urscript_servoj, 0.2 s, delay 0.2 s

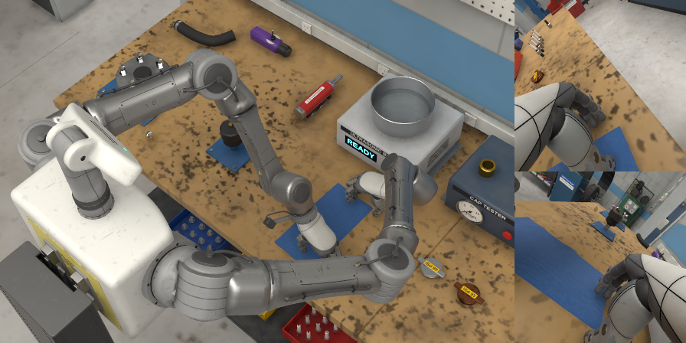R joints 55 41 -63 68 116 -57 -75, 674 -168 924, 0 15 -99, -3 99 15, 56, tips 12 13 134, 25 84 135, 7 85 135, -11 85 131. L joints 98 5 -134 89 11 -3 94, 465 -174 924, -1 15 -99, -3 99 15, 53, tips 13 -17 134, 25 -87 136, 7 -85 135, -12 -85 131. Torso joints 895. Camera -254 -811 2597, 40 45 -80, 68 -73 -7
servoj([0.9593, 0.7172, -1.1008, 1.1803, 2.0186, -0.9998, -1.3172]) # right
rq_move(118) # right
set_thumb([0.012, 0.013, 0.134]) # right
set_index([0.025, 0.084, 0.135]) # right
set_middle([0.007, 0.085, 0.135]) # right
set_ring([-0.011, 0.085, 0.131]) # right
servoj([1.7084, 0.0835, -2.3341, 1.5511, 0.1942, -0.0544, 1.6473]) # left
rq_move(124) # left
set_thumb([0.013, -0.017, 0.134]) # left
set_index([0.025, -0.087, 0.136]) # left
set_middle([0.007, -0.085, 0.135]) # left
set_ring([-0.012, -0.085, 0.131]) # left
set_torso([0.895])

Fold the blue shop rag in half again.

servoj([1.0412, 0.7678, -1.1872, 1.3104, 1.9158, -1.0125, -1.1553]) # right
rq_move(127) # right
set_thumb([0.013, 0.016, 0.134]) # right
set_middle([0.006, 0.084, 0.135]) # right
servoj([1.6120, 0.2456, -2.1943, 1.6615, 0.0951, -0.1590, 1.6093]) # left
rq_move(128) # left
set_index([0.025, -0.084, 0.135]) # left
set_middle([0.007, -0.084, 0.135]) # left
set_ring([-0.011, -0.085, 0.131]) # left
